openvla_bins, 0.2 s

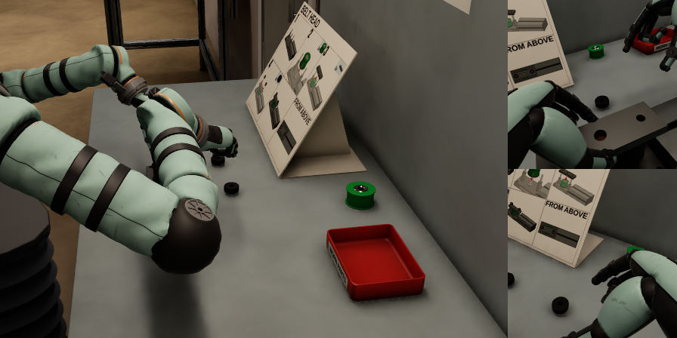R -77 -24 1218, -16 46 87, 96 -13 25, 46, tips 12 -1 104, 13 80 105, 5 36 62. L -178 -47 1318, 10 99 -12, -98 8 -16, 20, tips 12 -16 104, 13 -63 105, 5 -36 55. Base. Camera 664, 0 -88 -47

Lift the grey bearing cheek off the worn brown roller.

128 128 128 128 128 128 148 128 128 128 128 128 128 128 128 128 125 110 131 128 128 128 18 128 128 128 128 128 128 128 128 127 128 128 128
